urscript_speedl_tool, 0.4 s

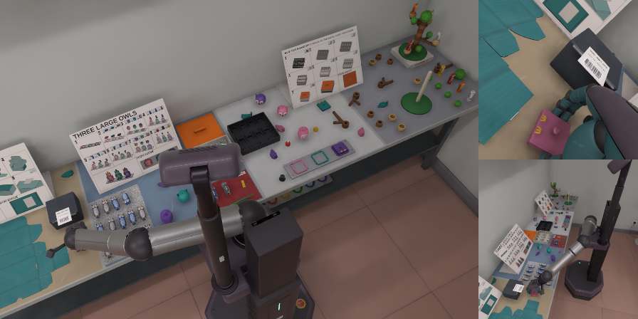R -728 1512 689, 0 100 0, -61 0 80, 51, tips 15 13 124, 24 79 125, 7 78 125, -10 40 66, -21 39 60. Base. Camera 1526, -4 81 58, 100 5 0

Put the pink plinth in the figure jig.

speedl(in_tool([-0.001, -0.001, -0.074, 0.00, 0.00, 0.00]), a=5)
rq_move(168)
set_thumb([0.002, 0.046, -0.005])
set_index([0.000, -0.020, -0.002])
set_middle([0.000, -0.013, -0.002])
set_ring([0.000, -0.001, -0.007])
set_little([-0.001, 0.000, -0.008])
set_base([0.000, 0.000, 0.000])
